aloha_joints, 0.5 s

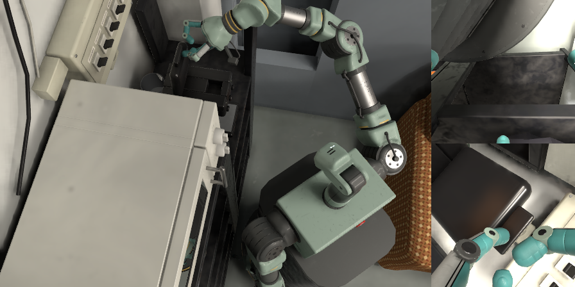R joints 118 13 -78 65 -80 70 150, 578 114 1498, 29 80 -53, 19 49 85, 10, tips 0 -1 147, 16 9 109, -17 9 108. L joints -22 7 -11 48 4 -22 2, 49 242 469, 12 1 -99, -94 32 -11, 142, tips 0 82 147, 71 -41 147, -71 -41 147. Torso joints 490. Camera -36 332 2484, 32 -13 -94, -55 -83 -7
[-0.389, 0.114, -0.197, 0.844, 0.062, -0.378, 0.027, 1.00, 0.000, 0.082, 0.147, 0.071, -0.041, 0.147, -0.071, -0.041, 0.147, 2.061, 0.223, -1.370, 1.126, -1.388, 1.218, 2.620, 0.07, 0.000, -0.001, 0.147, 0.016, 0.009, 0.109, -0.017, 0.009, 0.108, 0.490]

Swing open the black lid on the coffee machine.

[-0.390, 0.113, -0.195, 0.845, 0.060, -0.376, 0.027, 1.00, 0.000, 0.082, 0.147, 0.071, -0.041, 0.147, -0.071, -0.041, 0.147, 2.070, 0.278, -1.367, 1.225, -1.397, 1.199, 2.675, 0.07, 0.000, 0.001, 0.146, 0.016, 0.009, 0.109, -0.017, 0.009, 0.109, 0.490]
